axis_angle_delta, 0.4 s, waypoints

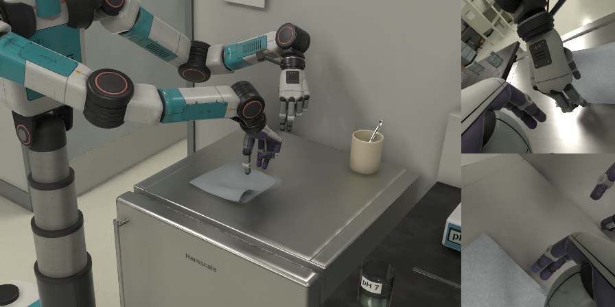R 471 281 32, 0 -16 -99, -1 99 -16, 48, tips 15 16 122, 24 79 123, 6 79 123, -8 31 78, -18 32 70. L 480 400 118, 0 -1 -100, -58 81 0, 40, tips 15 -20 123, 23 -75 123, 6 -75 123, -8 -31 79, -18 -32 71. Camera 1245 -867 758, -53 72 -45, 80 60 1

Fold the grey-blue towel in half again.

right position: 0.6 1.1 3.7; rotation: 0.96 0.00 -0.29 8.5; gripper: 4.9; thumb: 0.0 0.0 0.0; index: 0.0 0.1 0.0; middle: 0.0 0.0 0.0; ring: 0.0 0.0 0.0; little: 0.0 0.0 0.0
left gripper: 4.0; thumb: 0.0 0.0 0.0; index: 0.0 0.1 0.0; middle: 0.0 0.0 0.0; ring: 0.0 0.0 -0.1; little: 0.1 0.0 0.0
